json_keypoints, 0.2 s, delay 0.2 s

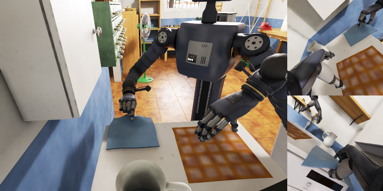R 520 -87 874, 50 50 -71, 50 50 70, 31, tips 15 14 124, 15 76 126, 6 44 75, -10 40 66, -21 39 60. L 498 260 986, 4 -3 -100, -79 62 -5, 96, tips 15 12 123, 21 -106 124, 4 -106 125, -13 -107 122, -28 -104 102. Camera 923 362 1321, -64 -60 -48, -67 74 -2
{"right": {"points": [460.2, -146.6, 958.9, 507.1, -99.4, 855.9, 532.5, -74.0, 891.5], "thumb": [14.7, 14.2, 124.5], "index": [15.0, 75.9, 125.6], "middle": [6.2, 43.7, 74.5], "ring": [-9.9, 40.4, 66.0], "little": [-21.4, 39.1, 59.5]}, "left": {"points": [492.9, 263.9, 1105.8, 452.2, 296.1, 983.1, 543.3, 224.6, 988.9], "thumb": [15.1, 12.0, 123.1], "index": [21.1, -105.6, 124.2], "middle": [4.0, -106.2, 125.3], "ring": [-12.5, -106.9, 121.5], "little": [-28.1, -104.4, 102.2]}}

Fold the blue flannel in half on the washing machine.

{"right": {"points": [457.7, -150.2, 959.1, 507.4, -100.2, 860.0, 527.1, -80.4, 887.8], "thumb": [14.7, 21.6, 124.5], "index": [15.1, 66.6, 125.7], "middle": [6.1, 43.7, 74.6], "little": [-21.1, 39.2, 59.6]}, "left": {"points": [493.0, 264.1, 1105.7, 452.2, 296.2, 983.0, 543.4, 224.8, 988.8]}}
